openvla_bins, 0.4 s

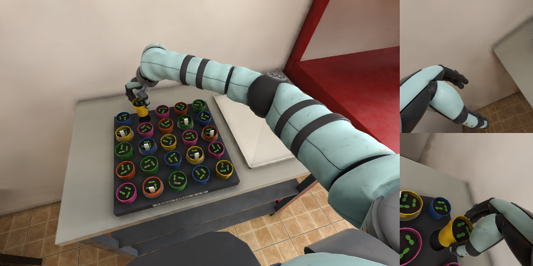R -204 -104 637, -3 61 79, -87 -41 29, 43, tips 13 10 105, 18 66 105, 4 65 105. L -460 21 341, -2 61 79, 54 67 -50, 68, tips 13 1 105, 18 -80 106, 3 -80 106. Base. Head -18 48. Camera 556, 3 -61 -79

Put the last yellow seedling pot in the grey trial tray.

127 145 149 127 127 126 89 128 128 128 128 128 128 128 128 128 128 128 128 128 128 128 218 128 128 128 128 128 128 128 128 128 128 128 128 128 128
